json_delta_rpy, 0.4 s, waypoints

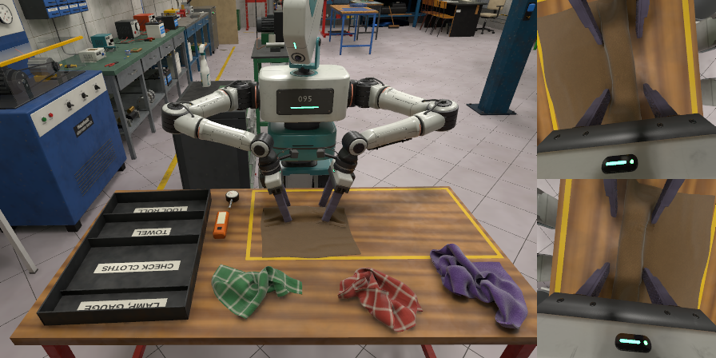R 398 -71 839, 3 30 -95, 100 0 4, 77. L 397 58 840, 4 -29 -96, -100 -1 -4, 77. Base. Camera 1299 -106 1535, -85 -2 -53, -1 100 -2

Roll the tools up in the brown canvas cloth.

{"right": {"position": {"x": 0.0, "y": 0.0, "z": -0.5}, "rotation": {"roll": 0.0, "pitch": 0.0, "yaw": -0.1}, "grip": 0.56}, "left": {"position": {"x": -0.2, "y": 0.6, "z": -0.4}, "rotation": {"roll": 0.0, "pitch": -0.1, "yaw": 0.0}, "grip": 0.56}}
